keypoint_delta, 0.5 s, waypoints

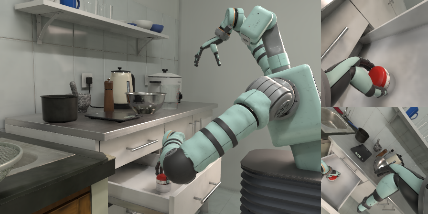R 194 -53 1116, 0 100 0, -87 0 50, 81, tips 13 -10 103, 18 89 104, 3 89 105. L 22 414 1044, 0 100 0, 44 0 -90, 56, tips 12 -6 104, 18 -75 106, 3 -74 105. Camera 1056, 0 12 99, 100 -2 0

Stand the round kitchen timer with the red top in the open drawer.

R500500500500500500500500500 L500499500511501478489501522t500515499i500486498m500484500
